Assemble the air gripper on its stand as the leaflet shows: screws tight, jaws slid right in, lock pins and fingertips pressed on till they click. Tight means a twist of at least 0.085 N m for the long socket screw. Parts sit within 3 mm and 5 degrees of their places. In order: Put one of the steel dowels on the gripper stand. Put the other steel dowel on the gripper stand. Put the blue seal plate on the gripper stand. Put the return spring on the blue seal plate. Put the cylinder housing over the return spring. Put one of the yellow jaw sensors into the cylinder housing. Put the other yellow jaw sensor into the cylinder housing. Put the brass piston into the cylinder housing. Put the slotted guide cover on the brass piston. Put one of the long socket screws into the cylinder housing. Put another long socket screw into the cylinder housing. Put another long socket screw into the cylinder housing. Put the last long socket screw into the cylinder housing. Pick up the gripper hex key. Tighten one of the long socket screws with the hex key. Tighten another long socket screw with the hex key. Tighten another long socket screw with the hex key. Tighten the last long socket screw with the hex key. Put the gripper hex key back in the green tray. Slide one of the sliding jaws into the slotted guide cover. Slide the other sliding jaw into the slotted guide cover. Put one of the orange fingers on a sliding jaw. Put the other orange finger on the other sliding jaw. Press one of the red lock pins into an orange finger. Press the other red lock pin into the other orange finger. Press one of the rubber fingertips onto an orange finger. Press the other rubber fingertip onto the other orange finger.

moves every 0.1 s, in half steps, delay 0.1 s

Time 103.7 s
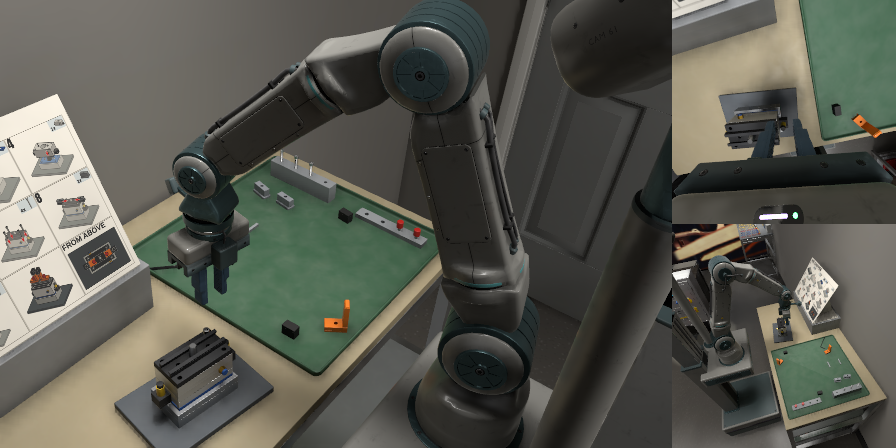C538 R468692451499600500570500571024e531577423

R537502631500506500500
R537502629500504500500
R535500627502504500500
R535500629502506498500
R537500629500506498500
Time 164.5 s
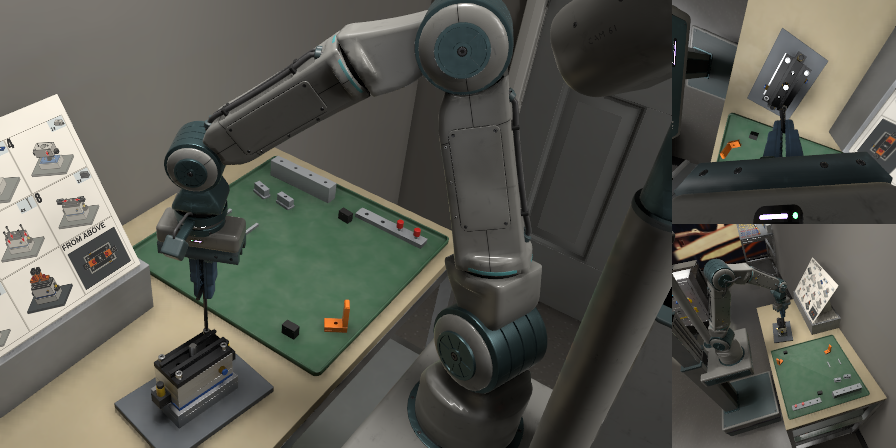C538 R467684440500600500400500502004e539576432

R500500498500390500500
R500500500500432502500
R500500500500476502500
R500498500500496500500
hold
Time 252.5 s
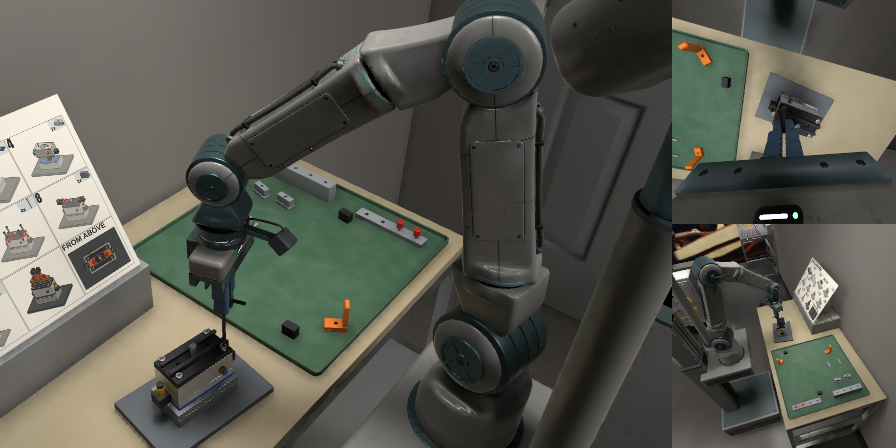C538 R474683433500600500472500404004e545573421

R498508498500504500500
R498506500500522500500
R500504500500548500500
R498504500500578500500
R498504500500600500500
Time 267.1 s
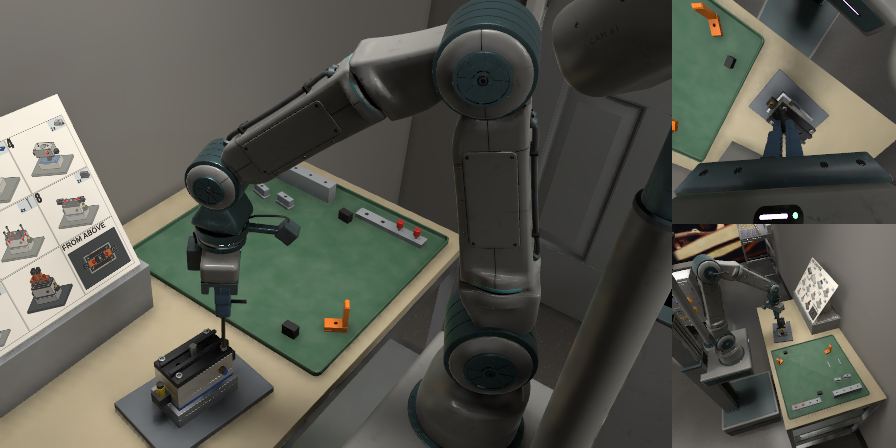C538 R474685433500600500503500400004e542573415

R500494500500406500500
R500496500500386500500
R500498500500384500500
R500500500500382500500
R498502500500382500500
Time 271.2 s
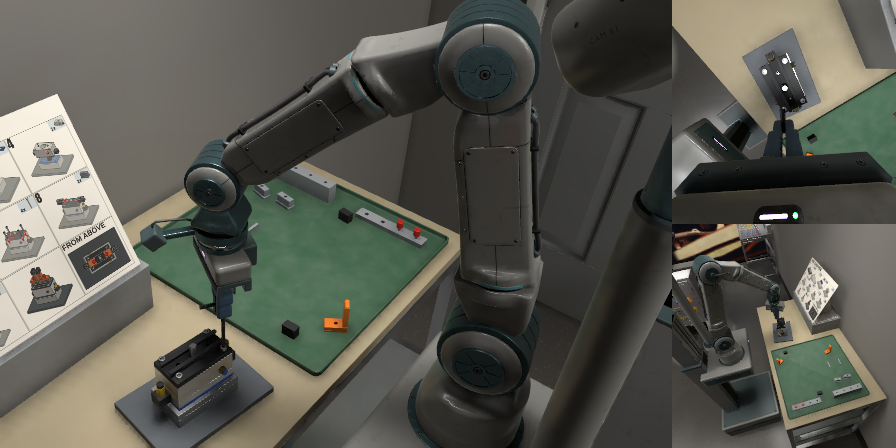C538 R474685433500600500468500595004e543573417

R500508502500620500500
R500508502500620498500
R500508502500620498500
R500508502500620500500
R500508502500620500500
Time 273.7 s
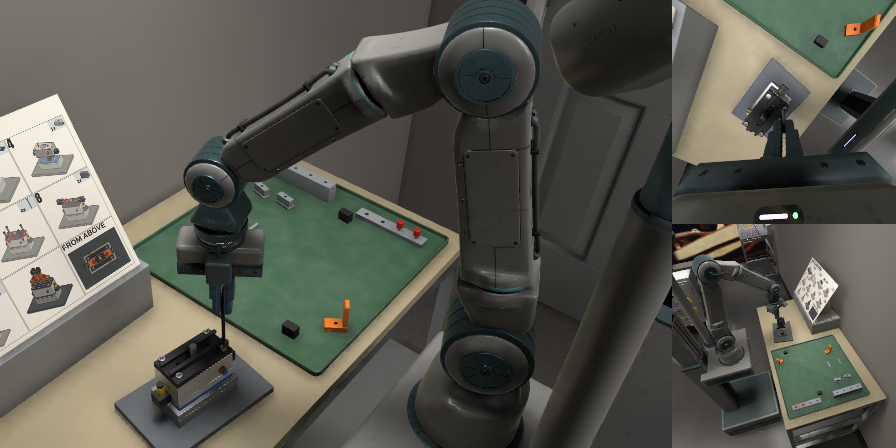C538 R474684433500600500599500514004e543573416

R500500500500380500500
R500500500500382500500
R502500500500382500500
R502500498500382500500
R500500498500382500500
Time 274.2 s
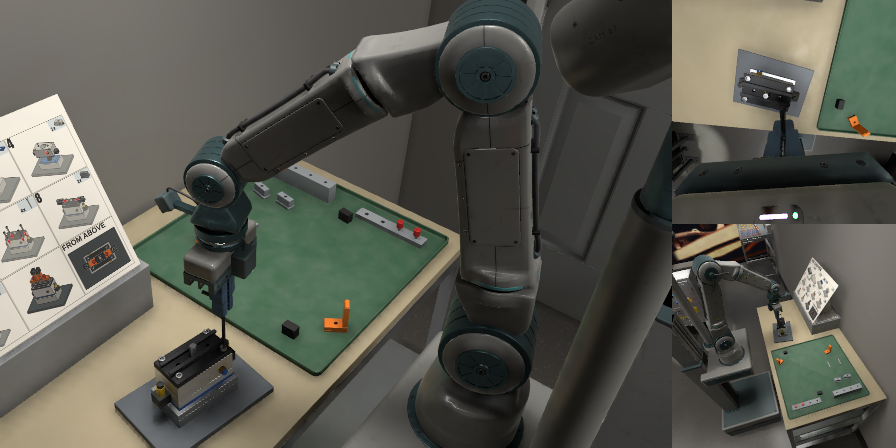C538 R474684433500600500530500595004e543573417

R500500500500380500500
R500500500500380500500
R500500500500382500500
R500500500500382500500
R502500500500382500500
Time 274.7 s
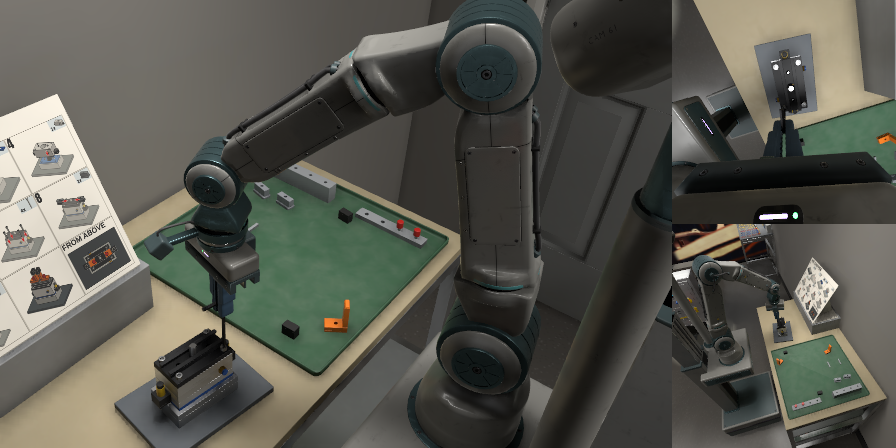C538 R474684433500600500427500568004e543573418

R502500500500380502500
R500500500500380502500
R500500502500382500500
R500500502500390500500
R502500502500432500500
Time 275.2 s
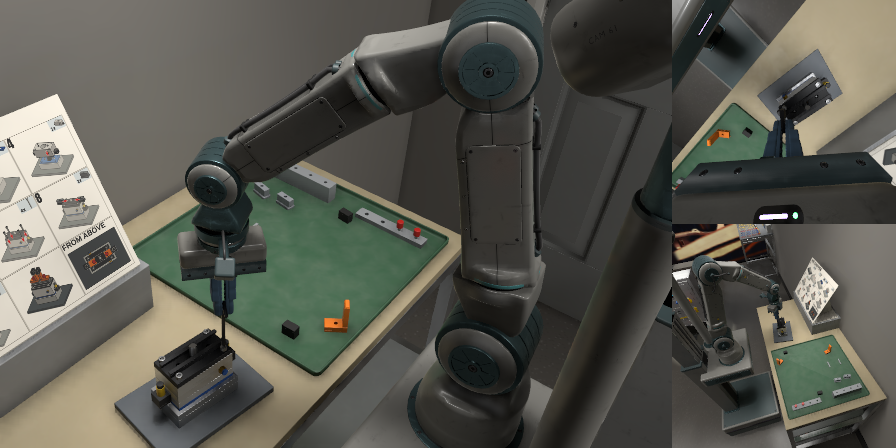C538 R474684433500600500407500464004e544573418

R502500500500476500500
R500500500500496500500
hold
hold
R500504498500512500500
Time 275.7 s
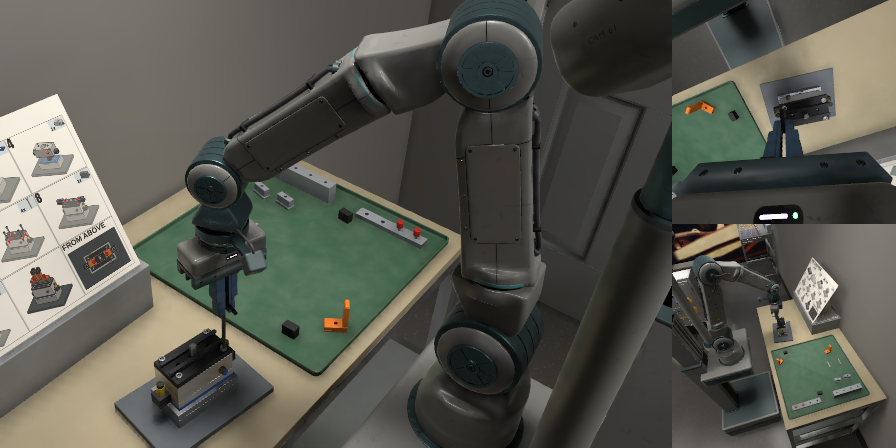C538 R474684433500600500422500437004e544573419

R500506496500526500500
R500508498500552500500
R498508500500578500500
R498508500500600500500
R498508500500614500500
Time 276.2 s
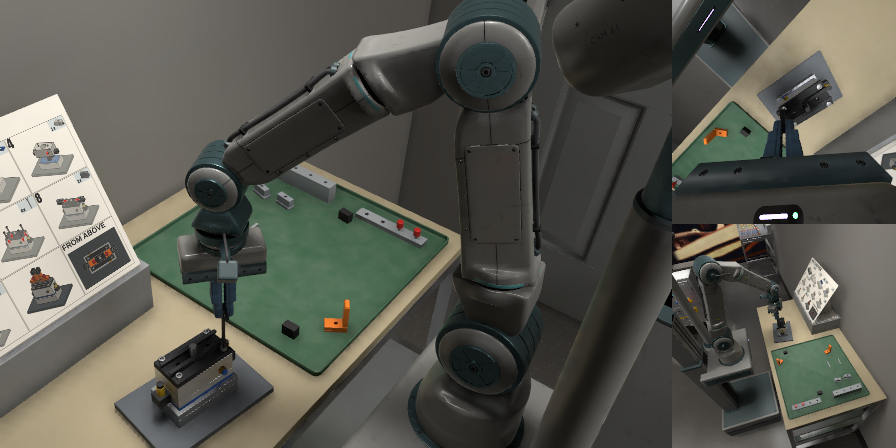C538 R474685432500600500402500480004e543573419

R500508500500618500500
R500508500500618500500
R500508500500620500500
R500508500500620500500
R500508500500618500500
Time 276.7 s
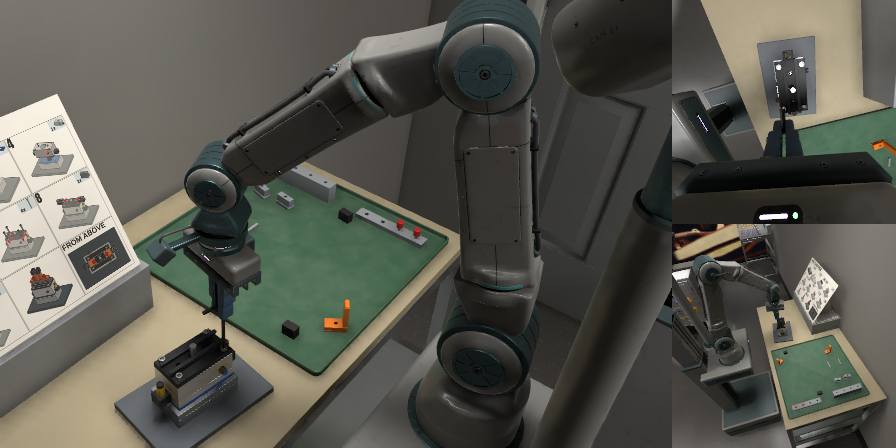C538 R474685432500600500438499579004e543573418

R500508500500618500500
R500508502498620500500
R500508502498620500500
R500508500500620500500
R500508500500614500500
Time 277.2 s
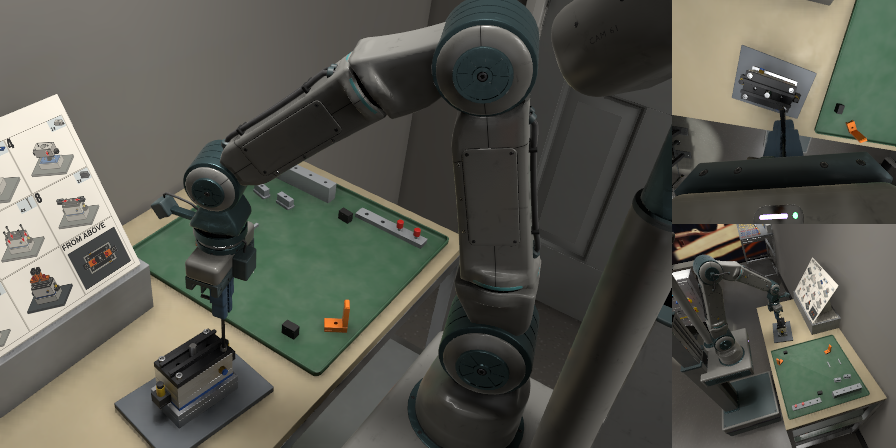C538 R474685433500600500544500590004e542573417

R500508500500592500500
R500508502500570500500
R502508500500558500500
R502508502500556500500
R502508502500556500500
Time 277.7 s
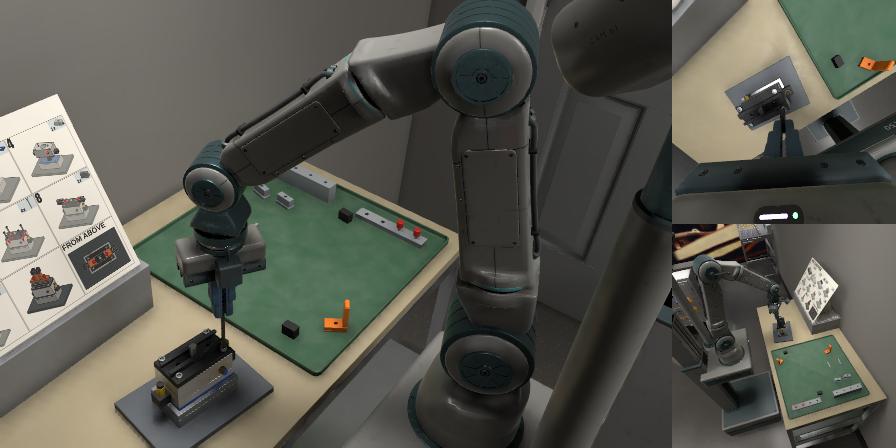C538 R474685433500600500593500536004e542573416

R500508502500556500500
R500508500500556500500
R500508500500556500500
R500508500500556500500
R500508500500556500500
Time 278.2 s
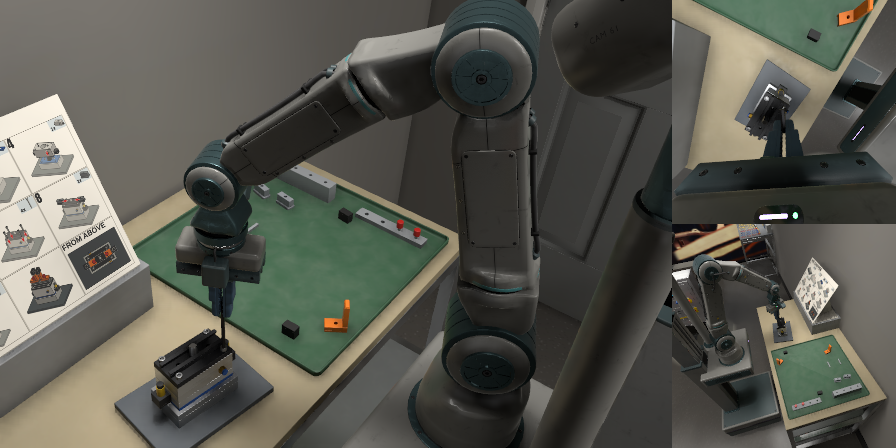C538 R474685433500600500599500485004e542573416

R500508500500556500500
R502504500500554500500
R502502502500554500500
R500502502500558500500
R500500500500500500500
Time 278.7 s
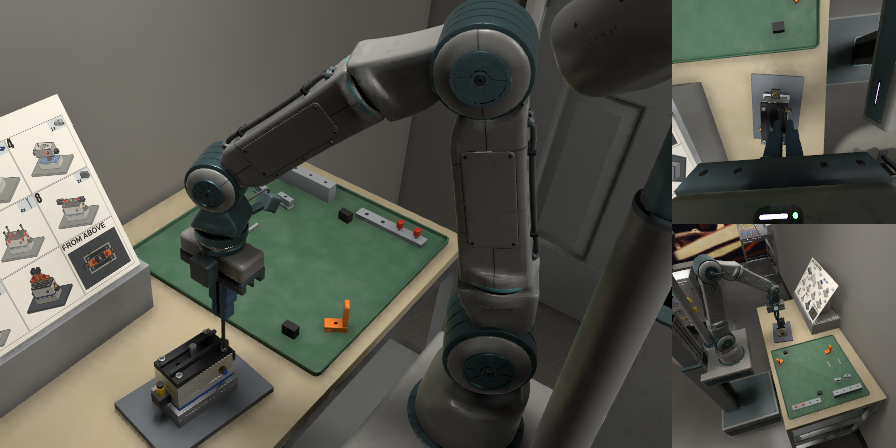C538 R474686433500600500578500438004e542574415

hold
hold
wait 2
R500500500500504500500
R500500500500528500500
R500502500500550500500
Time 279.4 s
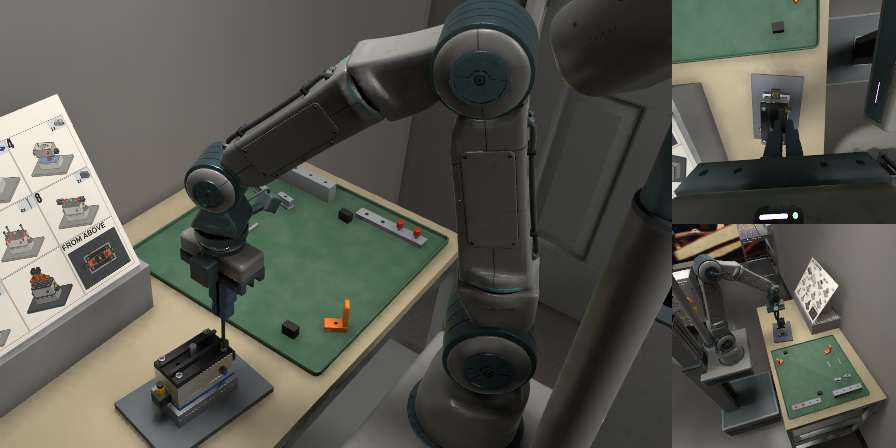C538 R474686433500600500581500441004e542574415

R500502500500538500500
R500502502500516500500
hold
hold
R500500500500496500500
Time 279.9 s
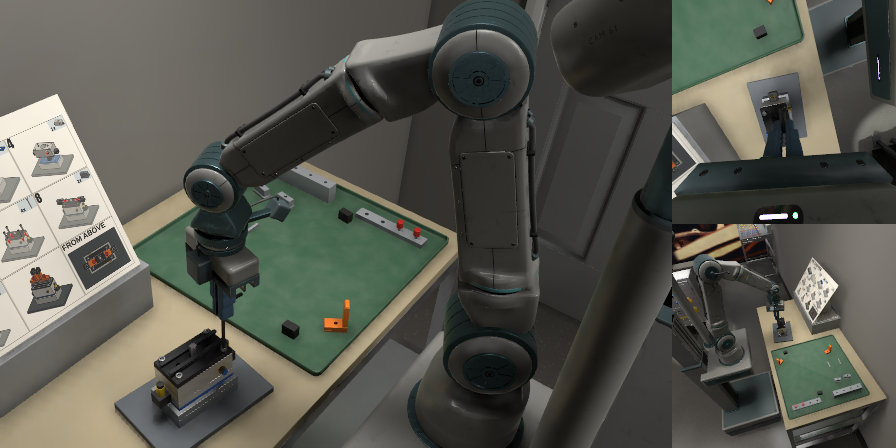C538 R474686433500600500564500423004e541574415

R500498500500492500500
R500492500
R500486502500498502500
R500484502500494502500
R502482500500490500500
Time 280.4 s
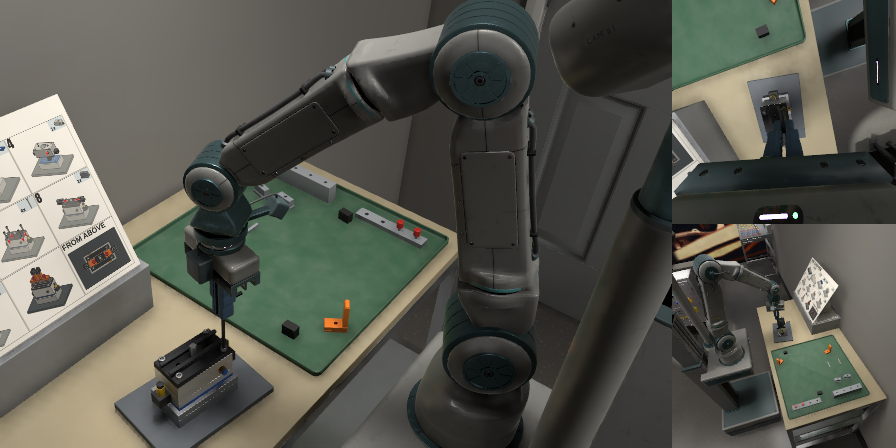C538 R474685433500600500567500426004e542573415

R500474502500492498500
R501462510500494500500
R513456547500488500500
R524462586500480500500
R530480610500476500500
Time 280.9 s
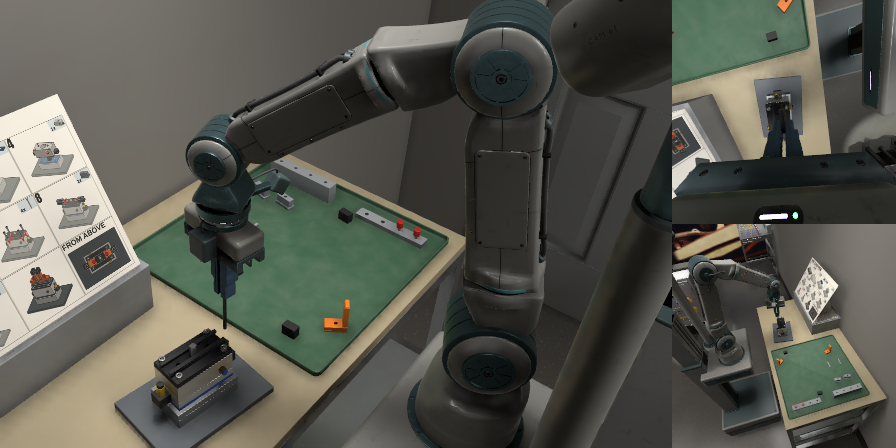C538 R475677437500600500574500432004e547572415

R536498621500472500500
R535502623502470500500
R533500623502470498500
R533500623502470498500
R535502623500472500500
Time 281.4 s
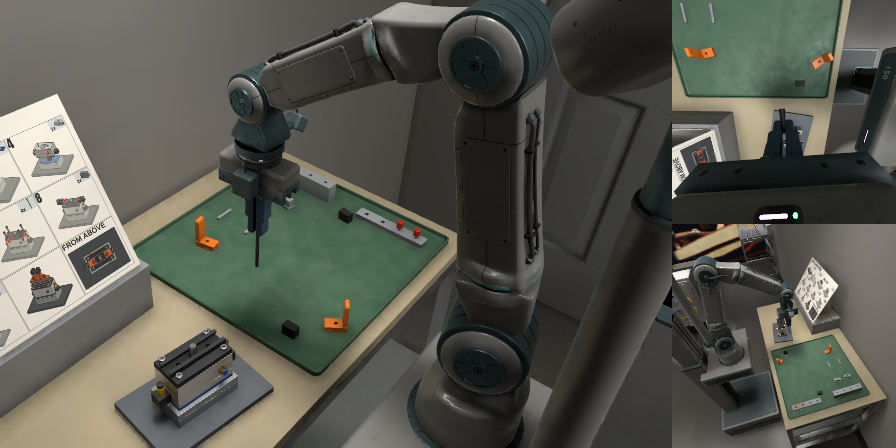C538 R484674470500600500588500453004e545573421

R535500625502472500500
R533498625502470500500
R533500623502470500500
R533502623502470500500
R535502623500470500500
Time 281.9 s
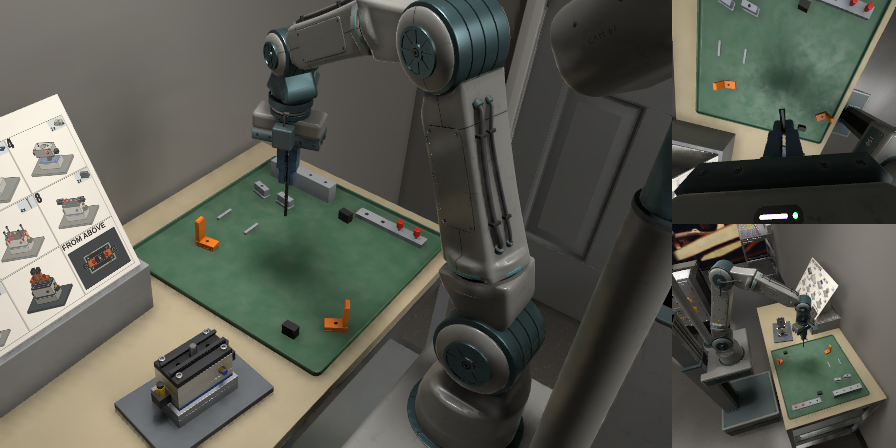C538 R493674503500600500598500479004e536578435

R535500625500470500500
R533500625502470500500
R533500625502470500500
R533502625502472500500
R533506623502472502500
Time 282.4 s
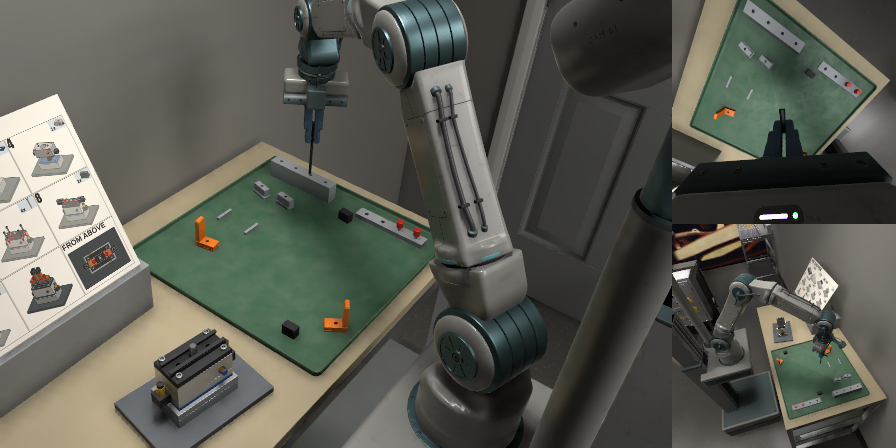C538 R503674537500600500600500508004e531590458

R532508615502472502500
R529512600502476500500
R519530568502484500500
R507546537500492500500
R503548516500496500500
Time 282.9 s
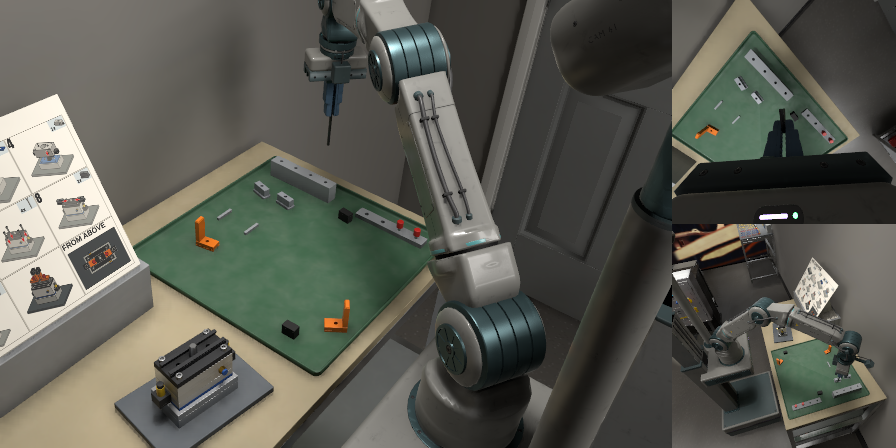C538 R511678565499600500595501530004e533608480

R500546506
R498544500502500500500
R496542498
R498544498
R500544498
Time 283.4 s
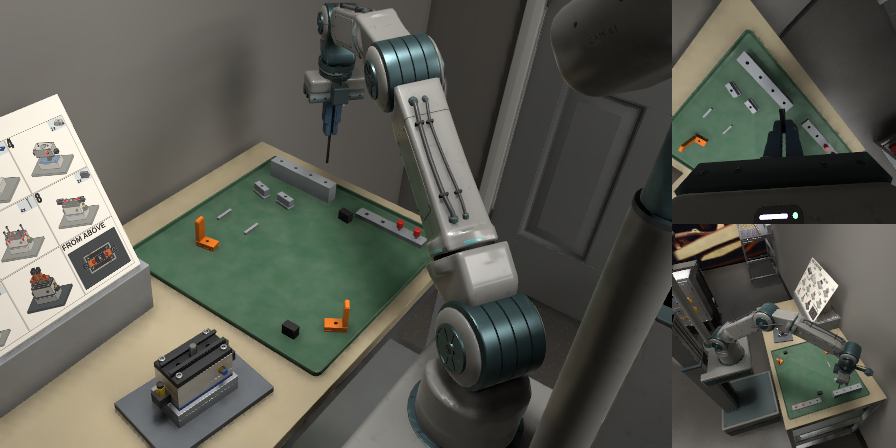C538 R511691567499600501595500532004e532612484

R500536498
R498526498
R498514500
hold
R500500500
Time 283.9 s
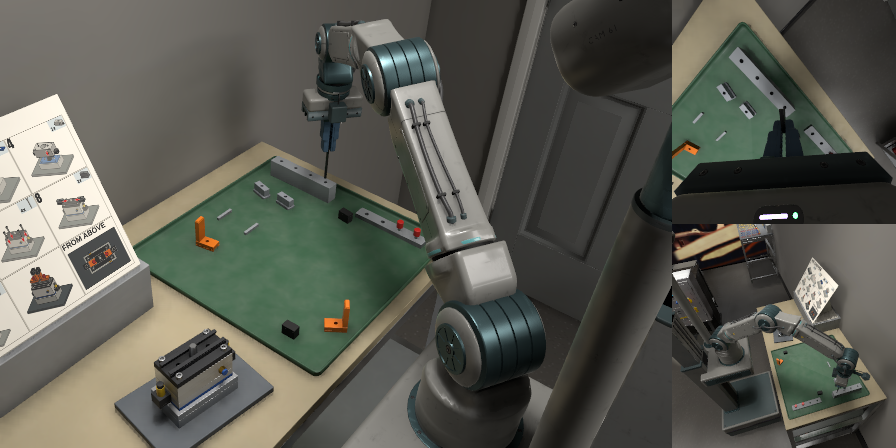C538 R510699567499600501595500532004e531615485

hold
hold
R502504500
R502508500
R502510500
R502508500
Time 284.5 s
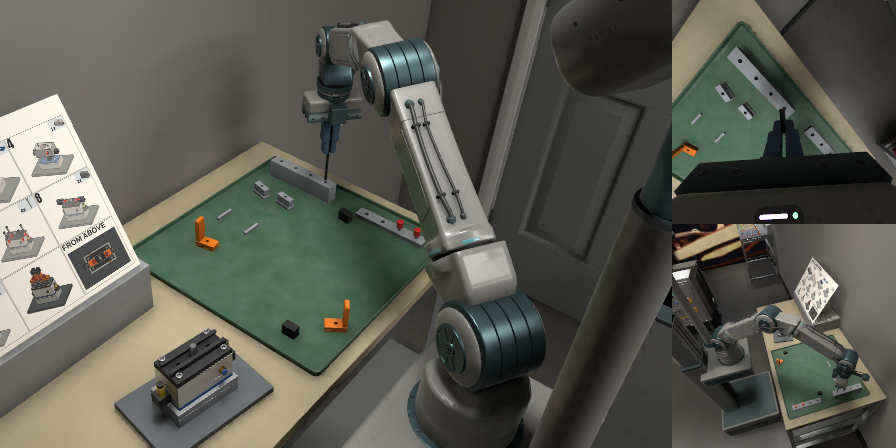C538 R511701567499600501595500532004e531615485

R502508500
R500510500
R500510500
R500508500
hold
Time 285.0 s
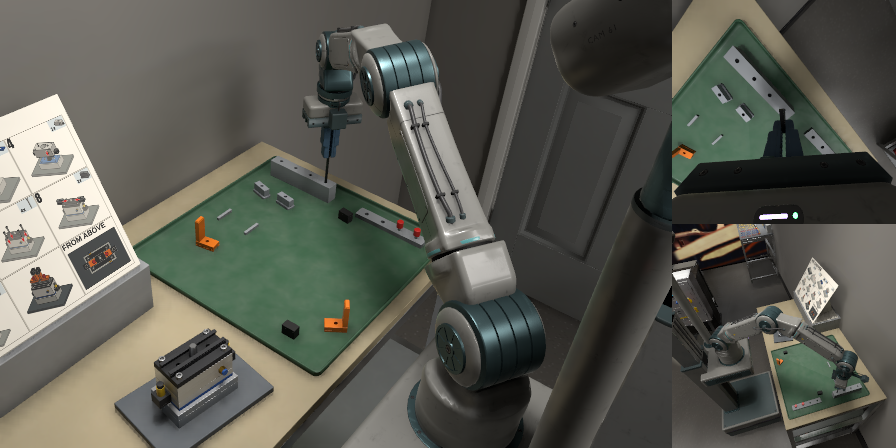C538 R511703567499600501595500532004e531616486

hold
hold
R500510498
R500522498
R500528500
R500528502500500498500
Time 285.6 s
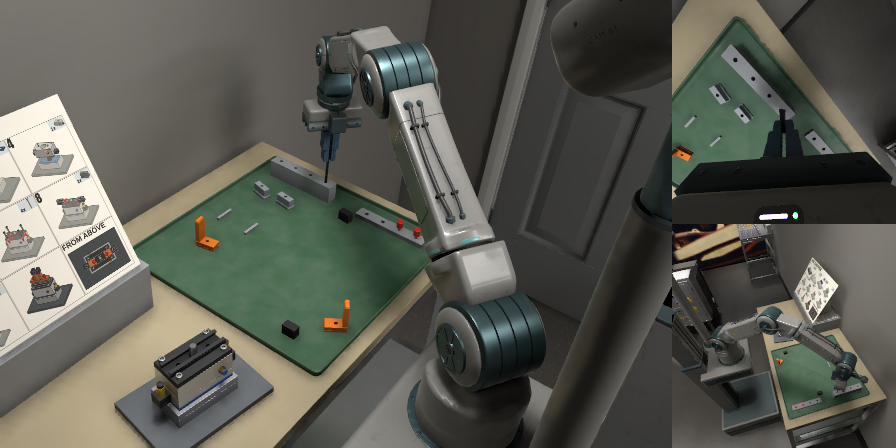C538 R511706567499600501595500532004e531617486

R500526500
R500520500500500500518
R500510500
R500504500
hold
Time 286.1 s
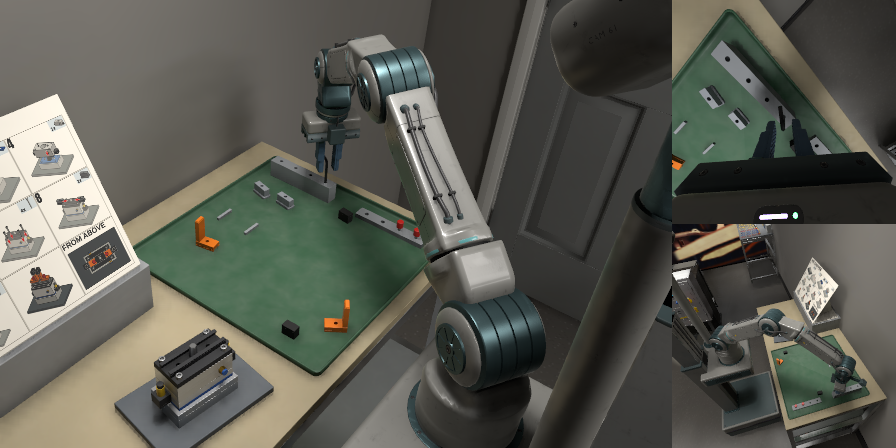C538 R511712567500600501595500531022e530619487

R500496500
R500480500
R500462500502504500500
R496456502514524503500
R490462503526548504500
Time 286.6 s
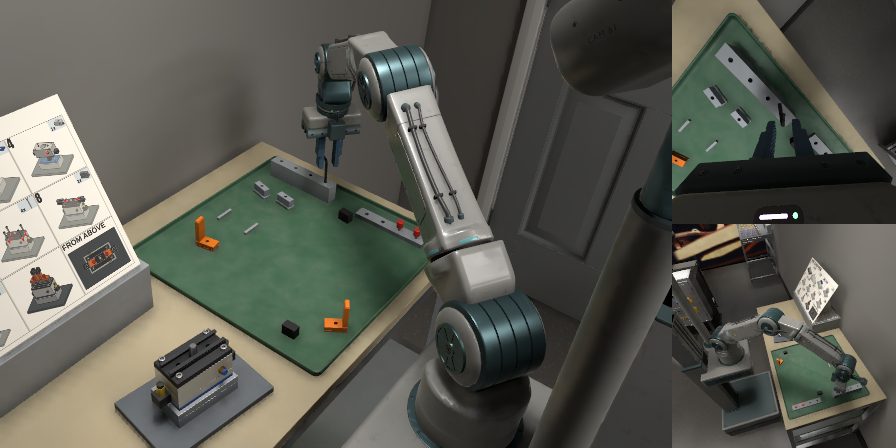C538 R511708567500600501595500530022e530617486

R486476503534562502500
R486490505538568499500
R488498503539570493500
R490502501539572489500
R492506499537572483500
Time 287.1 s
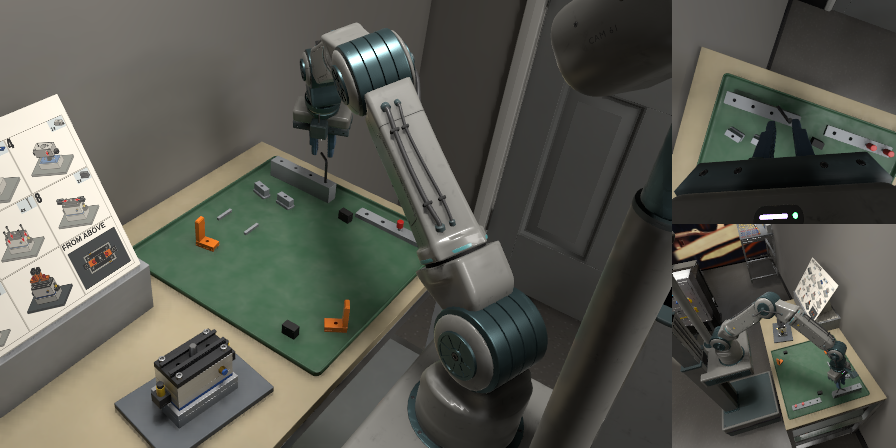C538 R508702569509595530597499474022e518609472

R494510498534572478500
R494516498532572474500
R496520494528570470500
R497524492520562469500
R497526490516554473500
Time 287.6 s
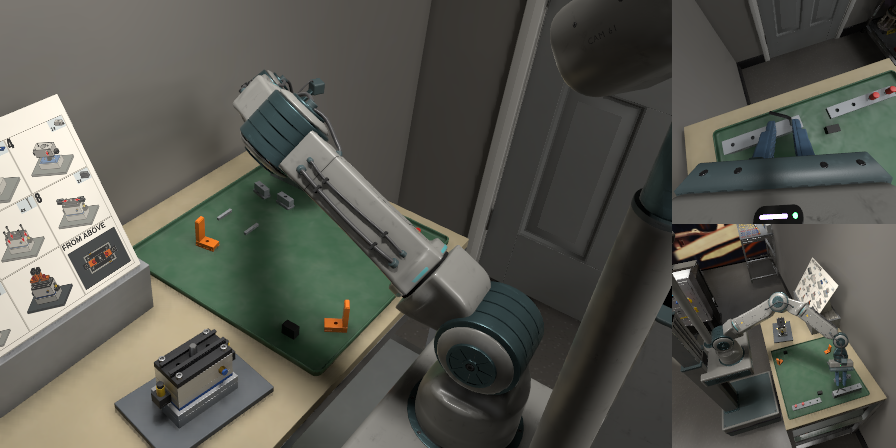C538 R506705568551577538559500419022e490632463

R499520492510538479500
R498514494505522486500
R500506496502512494500
R502502498500504498500
hold
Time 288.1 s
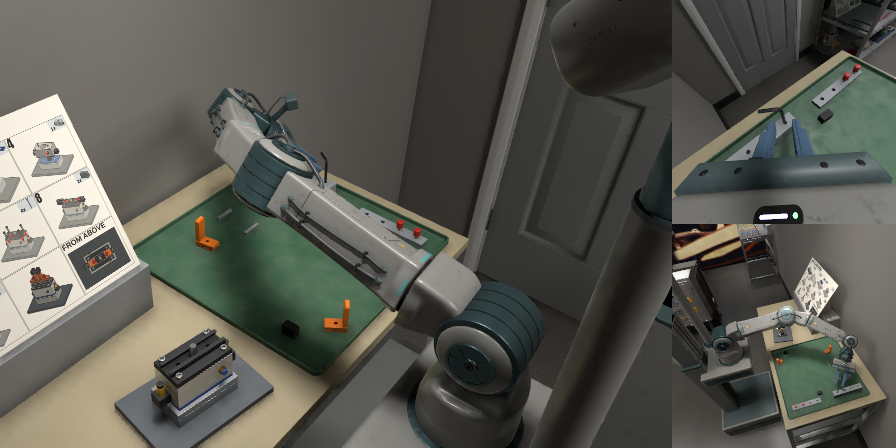C538 R506710566573564524531500405022e488652470

hold
R508508505
R515514509
R519516509
R518514507
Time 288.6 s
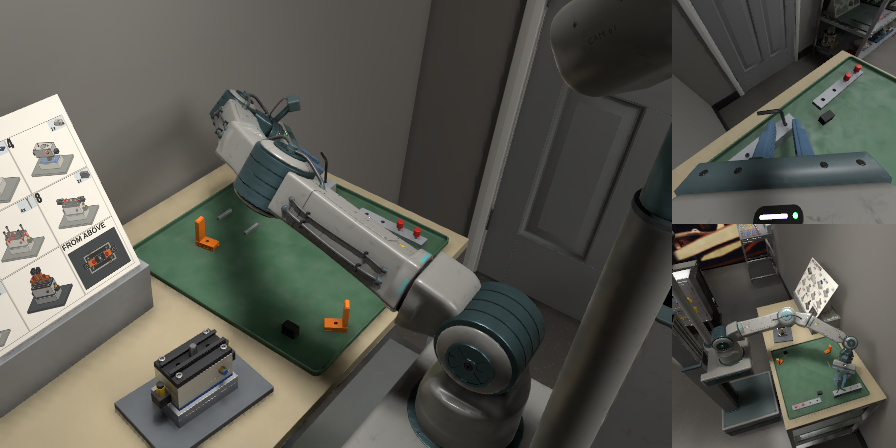C538 R507711567573564524531500405022e489652470

R510508505
hold
R500500500
R500500498500500500478
hold
